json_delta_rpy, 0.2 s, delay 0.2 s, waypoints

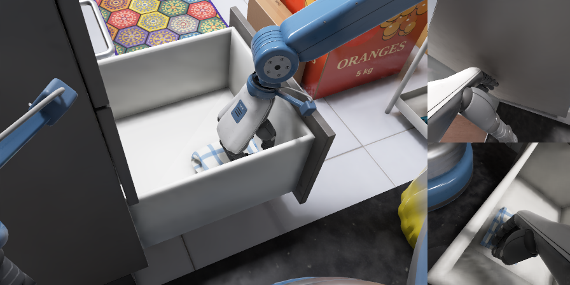R 310 -493 182, -34 -26 -90, 63 65 -42, 3, tips 21 54 177, 34 79 178, 9 79 177, -14 57 94, -30 56 85. L 508 -3 529, 0 0 -100, -100 0 0, 136, tips 21 16 175, 30 -149 177, 6 -149 178, -18 -150 173, -40 -147 146. Camera 236 22 911, 21 -56 -80, -93 -37 2

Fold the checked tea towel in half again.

{"right": {"position": {"x": -2.9, "y": 2.8, "z": -0.2}, "rotation": {"roll": -0.1, "pitch": -0.2, "yaw": 0.0}, "grip": 0.03, "thumb": {"thumb_x": 0.1, "thumb_y": -0.4, "thumb_z": 0.1}, "middle": {"middle_x": 0.0, "middle_y": 0.2, "middle_z": 0.1}, "ring": {"ring_x": -0.1, "ring_y": -0.1, "ring_z": 0.7}, "little": {"little_x": 0.4, "little_y": 0.0, "little_z": 0.0}}, "left": {"position": {"x": 0.7, "y": 0.2, "z": -0.7}}}
